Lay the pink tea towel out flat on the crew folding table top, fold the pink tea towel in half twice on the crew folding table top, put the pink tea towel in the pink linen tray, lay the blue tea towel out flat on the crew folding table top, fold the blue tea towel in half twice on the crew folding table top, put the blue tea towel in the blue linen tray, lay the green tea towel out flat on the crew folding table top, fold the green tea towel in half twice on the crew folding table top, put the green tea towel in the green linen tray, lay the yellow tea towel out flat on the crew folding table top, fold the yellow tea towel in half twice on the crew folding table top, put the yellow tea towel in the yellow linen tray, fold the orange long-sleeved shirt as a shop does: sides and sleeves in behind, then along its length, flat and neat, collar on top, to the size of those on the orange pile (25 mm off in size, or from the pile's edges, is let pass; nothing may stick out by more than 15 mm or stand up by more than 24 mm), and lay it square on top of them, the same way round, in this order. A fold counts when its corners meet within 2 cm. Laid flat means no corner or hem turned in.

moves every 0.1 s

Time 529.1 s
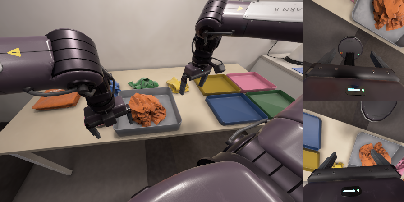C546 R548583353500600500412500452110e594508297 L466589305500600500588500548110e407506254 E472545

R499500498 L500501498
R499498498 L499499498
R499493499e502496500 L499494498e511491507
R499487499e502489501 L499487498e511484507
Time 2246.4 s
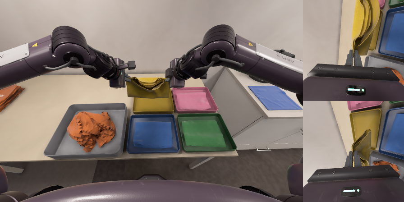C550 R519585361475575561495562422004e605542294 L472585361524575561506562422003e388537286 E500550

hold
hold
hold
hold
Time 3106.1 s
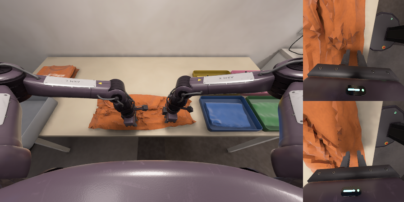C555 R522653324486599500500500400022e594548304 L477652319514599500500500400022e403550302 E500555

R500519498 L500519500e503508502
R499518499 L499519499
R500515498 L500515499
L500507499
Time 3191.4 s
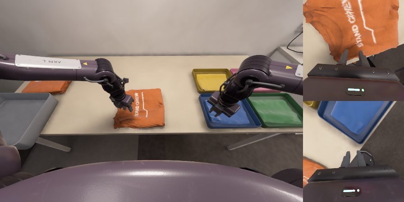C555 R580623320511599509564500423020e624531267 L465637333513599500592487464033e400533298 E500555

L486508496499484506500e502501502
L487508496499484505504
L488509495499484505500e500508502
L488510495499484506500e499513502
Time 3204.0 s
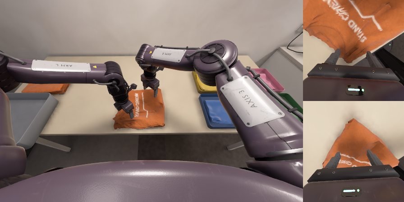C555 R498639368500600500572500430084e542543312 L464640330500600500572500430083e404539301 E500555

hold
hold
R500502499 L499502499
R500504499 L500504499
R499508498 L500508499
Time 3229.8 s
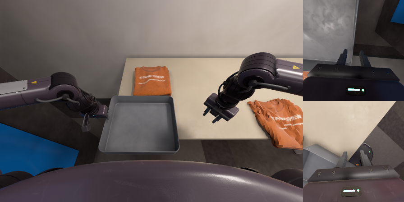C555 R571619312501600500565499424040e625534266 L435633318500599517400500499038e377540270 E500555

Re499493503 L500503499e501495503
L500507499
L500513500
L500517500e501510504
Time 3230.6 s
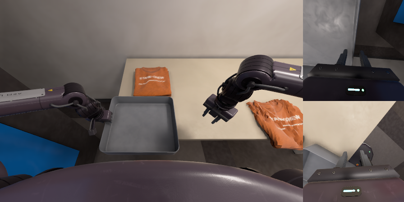C555 R571621312501600500565499424040e625534267 L435647319500599517400500499038e378546274 E500555

L500513499
L500508499
L500504499
hold
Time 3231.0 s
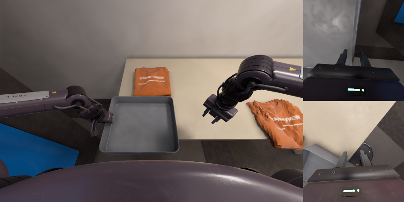C555 R571621312501600500565499424040e625534267 L435650319500599517400500499038e378547275 E500555

hold
L500501499501500500492
hold
hold
hold
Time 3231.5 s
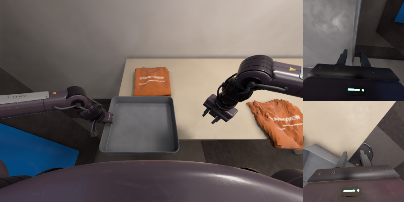C555 R571621312501600500565499424040e625534267 L435650319500598518400500499031e378547275 E500555

hold
hold
L500501499500500500492
hold
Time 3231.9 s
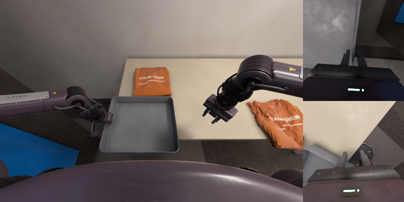C555 R571621312501600500565499424040e625534267 L435650319500598518400500499022e378547275 E500555

L499501499500500500493
hold
hold
L500500499500501500493
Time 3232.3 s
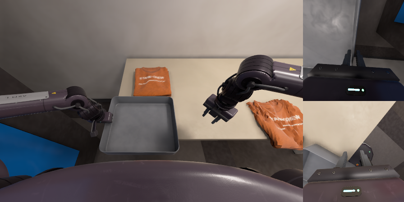C555 R571621312501600500565499424040e625534267 L435650319500598518400500500009e378547275 E500555

hold
L500501500500500500500
L500501499500499500493
hold
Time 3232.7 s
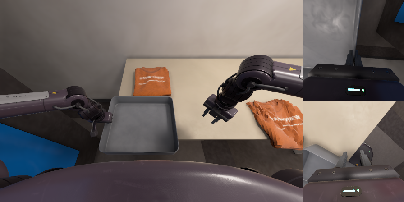C555 R571621312501600500565499424040e625534267 L435650319500598517400500500004e378547275 E500555

L500501499500500500500
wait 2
B500498500
B500493500
B500485500
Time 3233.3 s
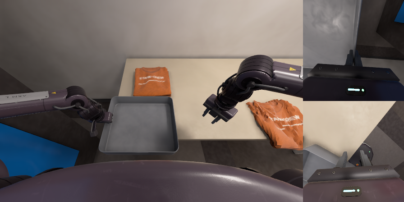C555 R571621312501600500565499424040e626534267 L435650319500598517400500500004e379547275 E500555

B500477500
B500469499
B499462499
B499455500
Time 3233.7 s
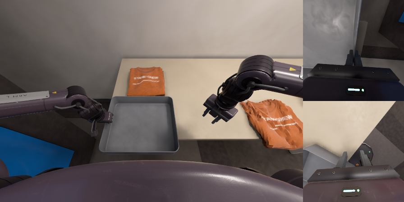C555 R571621312501600500565499424040e626534266 L436650319500598517400500500004e379547275 E500555

B500450500
B500446499
B499442499
B499439500
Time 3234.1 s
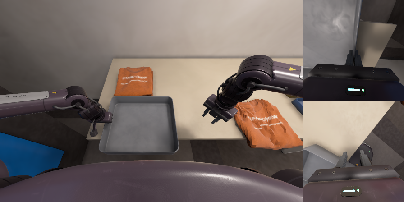C555 R571621312501600500565499424040e629534267 L435650319500598517400500500004e382547275 E500555

B500436500
B500435499
B499435499
B499436499
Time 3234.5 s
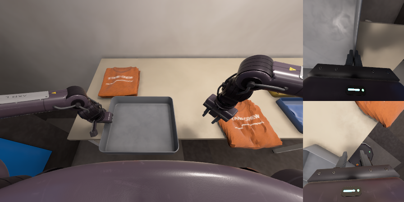C555 R571621312501600500565499424040e625534267 L435650319500598517400500500004e378547275 E500555

B500438500
B500441500
B499445500
B499449499
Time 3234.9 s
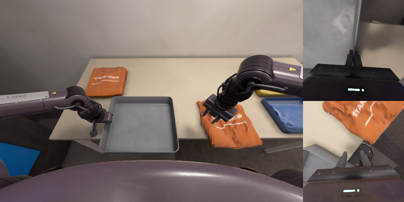C555 R571621312501600500565500424040e624534266 L435650319500598517400500500004e378547274 E500555

B500454499
B500461500
B500468500
B500475500
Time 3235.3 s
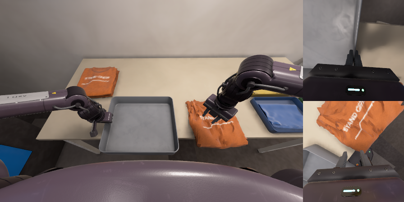C555 R570621312500600500565500424040e624534267 L435650319500598517400500500004e377547275 E500555

B500482500
B500490500
hold
hold
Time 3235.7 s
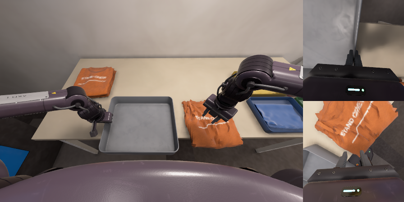C555 R570621312501600500565500424040e624534267 L435650319500598517400500500004e377547275 E500555

hold
hold
hold
L503501501
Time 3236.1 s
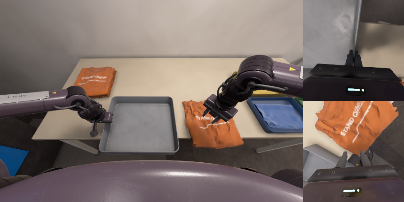C555 R571621312501600500565499424040e625534267 L435650319500598517400500500004e378547275 E500555

L505501504
L509501508
L513501512
L513501517
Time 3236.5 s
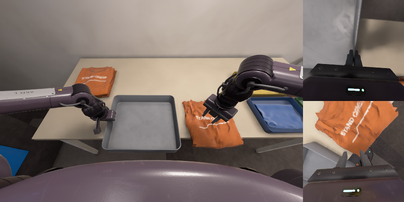C555 R571621312501600500565499424040e625534267 L439650323500598517400500500004e382547280 E500555

L509501521
L505501523
L502501523
L501501523
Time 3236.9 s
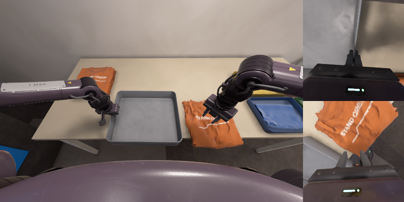C555 R571621312501600500565499424040e625534267 L442650333500599517400500501004e386547287 E500555

L501501522
L501501522
L502501521e511496511
L501501515
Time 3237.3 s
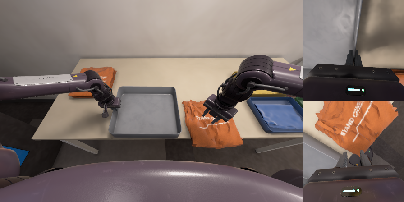C555 R571621312501600500565500424040e625534267 L442650343500599517400500500004e391547292 E500555

L500501508
L500501503
hold
hold
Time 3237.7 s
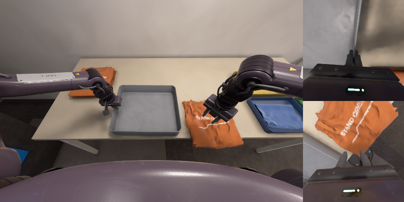C555 R571621312501600500565500424040e625534266 L443650345500599517400500501004e392546293 E500555

hold
L500501500501499500515
hold
hold
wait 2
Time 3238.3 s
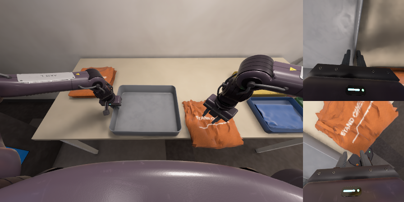C555 R571621312501600500565499424040e625534266 L443650345500598517400500500019e392546292 E500555

hold
L499500499500500500519
hold
hold
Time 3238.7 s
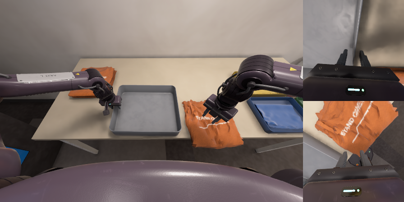C555 R571621312501600500565499424040e625534266 L443650345500598517400500500038e392546292 E500555

L500501499
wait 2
L500497499
L500493499
L500485499
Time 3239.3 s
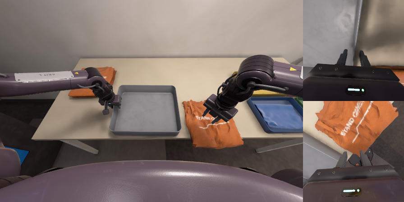C555 R571621312501600500565499424040e625534266 L443648345500598517400500500038e392546292 E500555

L499478498
L500474498
L500474497
L500474495502500500500
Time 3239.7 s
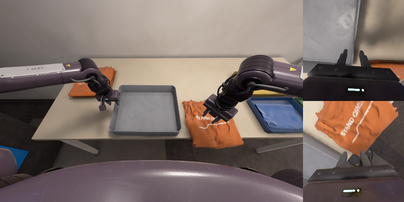C555 R571621312501600500565499424040e625534266 L443636344500598518400500500038e390542290 E500555

L499476490504500500500
L498481481507500500500
L497485474510500500500e481495474
L496486469513500500500
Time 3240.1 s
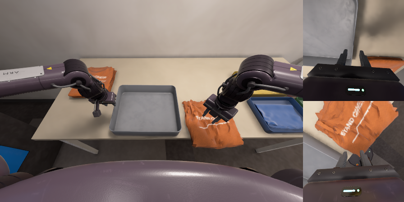C555 R571621312501600500565499424040e625534266 L442628337500596528400500500038e383539281 E500555

L497487467513500500500
L498488467513500500500
L499490470512500500500
L500493478508500500500e490512478
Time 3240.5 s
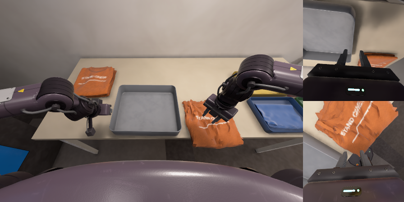C555 R571621312501600500565500424040e625534267 L441622323500588548400500500038e375542266 E500555

L499496487505500500500e493515486
Re499497501 Le497510493
hold
L500501499
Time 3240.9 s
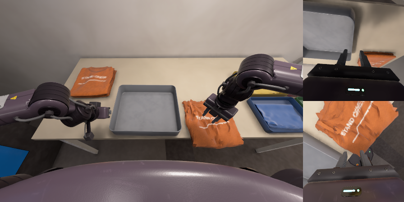C555 R571621312501600500565499424040e625534267 L441621321500587550400500500038e373546262 E500555

hold
hold
hold
B499499500
B495494500
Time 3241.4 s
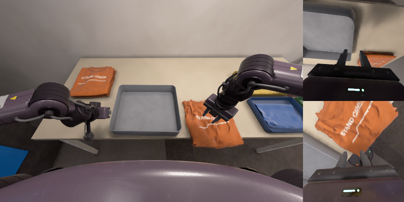C555 R571621312501600500565499424040e625534267 L441621320500587550400500500038e373546261 E500555

B489487500
B483480500
B478474500
B474468500
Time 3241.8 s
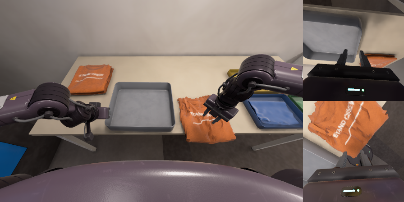C555 R571620312501600500565499424040e624534268 L441621320501587550400501500038e371546263 E500555

B470463500
B466459500
B462455500
B459452501
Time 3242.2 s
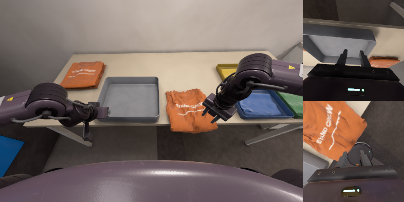C555 R568621312500600500565500424040e619532268 L438620320500587550400499500038e367546259 E500555

B457450501
B456448500
B455446500
B455446500
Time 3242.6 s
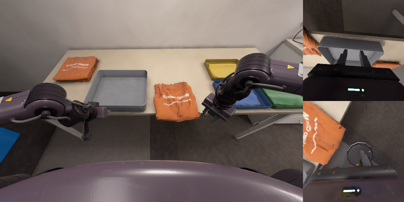C555 R568620312501600500565500424040e617532271 L438620321500587550400500500038e365547261 E500555

B456447500
B458449501
L495503500 B461452501
B463456500
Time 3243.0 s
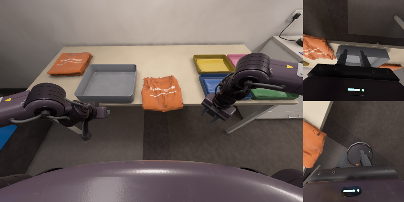C555 R567620312501600500565500424040e617532272 L438620321500586550400500500038e365547260 E500555

L497503500 B466460500
L497502499500500500500 B470465500
B475470500
B480477500
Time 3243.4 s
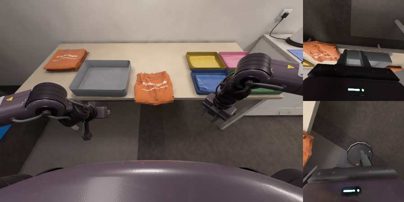C555 R570620313501600500565499424040e623532271 L440621321500587550400501500038e371546261 E500555

B485483501
B491488500
hold
hold
